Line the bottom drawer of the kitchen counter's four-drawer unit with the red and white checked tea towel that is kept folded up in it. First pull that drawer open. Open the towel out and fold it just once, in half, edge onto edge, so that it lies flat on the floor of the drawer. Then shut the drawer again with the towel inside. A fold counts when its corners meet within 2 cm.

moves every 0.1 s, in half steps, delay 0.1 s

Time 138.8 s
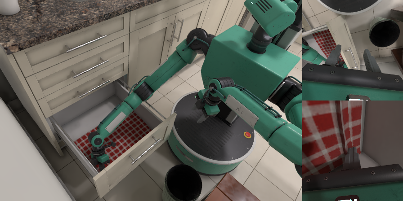C549 R468786355522578441566444451000e516711451 L574680389485598509527513405055e622605302

hold
hold
R502498500
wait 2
R502498498
R507498495
R509496493
R507498493
R507498493
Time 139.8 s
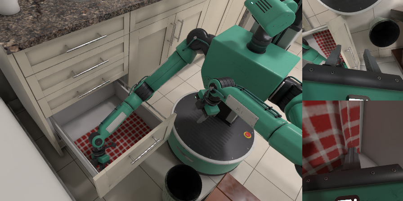C549 R469786354522578441566444451000e517711451 L574680389485598509527513405055e622605302

R507496493
hold
hold
hold
R505498497
R507498495
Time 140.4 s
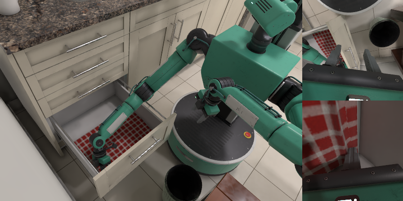C549 R470786353522578441566444451000e517712450 L574680389485599509527513405055e622605302

R509498493
R507498493
R508498491
R507498493
hold
